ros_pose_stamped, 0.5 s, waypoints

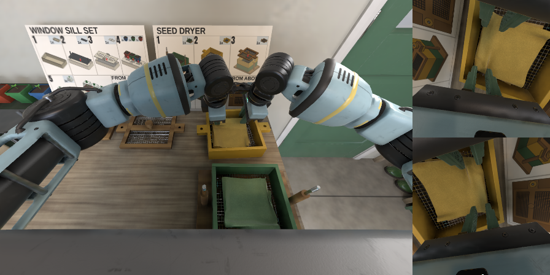R 578 -134 59, 26 11 -96, 96 5 27, 20. L 574 -38 58, 28 -9 -96, -96 -5 -27, 20. Base. Head 0 54. Camera 204 0 448, 59 0 -81, 0 -100 0
right_pose: {position: {x: 0.5777, y: -0.1340, z: 0.0594}, orientation: {x: 0.677, y: 0.722, z: 0.132, w: 0.057}}
right_gripper: {position: 0.0197}
left_pose: {position: {x: 0.5740, y: -0.0384, z: 0.0575}, orientation: {x: -0.714, y: 0.685, z: -0.133, w: 0.064}}
left_gripper: {position: 0.0197}
base: {forward: 0.0000, left: 0.0000, turn_left: 0.000}
head: {pan: 0.001, tilt: 0.942}

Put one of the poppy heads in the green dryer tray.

right_pose: {position: {x: 0.5685, y: -0.1445, z: 0.1568}, orientation: {x: 0.684, y: 0.716, z: 0.131, w: 0.055}}
right_gripper: {position: 0.0397}
left_pose: {position: {x: 0.5691, y: 0.0156, z: 0.1164}, orientation: {x: -0.761, y: 0.635, z: -0.123, w: 0.049}}
left_gripper: {position: 0.0437}
base: {forward: -0.0001, left: 0.0000, turn_left: 0.000}
